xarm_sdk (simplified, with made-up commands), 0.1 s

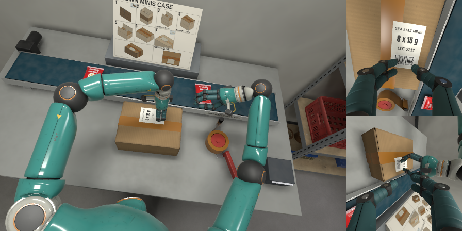R 599 -109 1049, -18 79 -59, -12 57 81, 28, tips 0 -23 145, 12 22 147, -12 22 147. L 563 42 940, 0 -1 -100, 95 30 0, 29, tips 0 24 145, 12 -22 146, -12 -22 147. Base. Camera 139 -43 1745, 47 3 -88, 27 -96 11
right.set_servo_cartesian([599.3, -108.7, 1048.5, 125.9, -0.1, -167.6])
right.set_gripper_position(190)
right.move_thumb(0.0, -23.3, 145.2)
right.move_index(11.5, 21.8, 146.9)
right.move_middle(-11.5, 22.2, 147.1)
left.set_servo_cartesian([563.4, 41.8, 940.2, -179.9, 0.3, 107.4])
left.set_gripper_position(195)
left.move_thumb(0.0, 23.6, 145.4)
left.move_index(11.5, -22.5, 146.4)
left.move_middle(-11.5, -22.4, 146.7)
base.move(0.0, 0.0, 0.0)

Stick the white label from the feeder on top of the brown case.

right.set_servo_cartesian([598.8, -109.0, 1048.4, 125.9, -0.1, -167.6])
right.set_gripper_position(193)
right.move_thumb(0.0, -23.2, 145.2)
right.move_index(11.5, 21.9, 146.8)
right.move_middle(-11.5, 22.3, 147.1)
left.set_servo_cartesian([558.8, 58.9, 984.2, -179.9, 0.3, 107.4])
left.set_gripper_position(197)
left.move_thumb(0.0, 24.2, 145.5)
left.move_index(11.5, -22.6, 146.4)
left.move_middle(-11.5, -23.2, 147.1)
base.move(-0.1, 0.1, 0.0)
